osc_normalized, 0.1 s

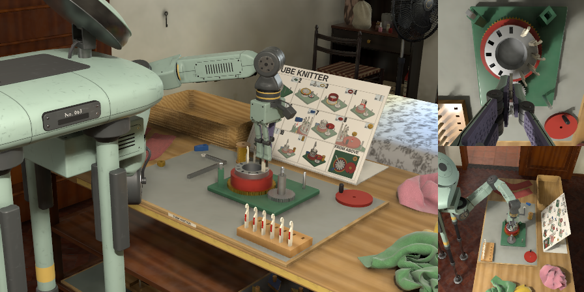R 652 -91 138, 0 0 -100, 100 0 0, 4. Base. Camera -648 -1124 763, 69 64 -34, 68 -73 1

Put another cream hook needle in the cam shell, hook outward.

[-0.001, 0.000, -0.039, 0.000, 0.000, 0.000, 1.00, 0.000, 0.000, 0.000]
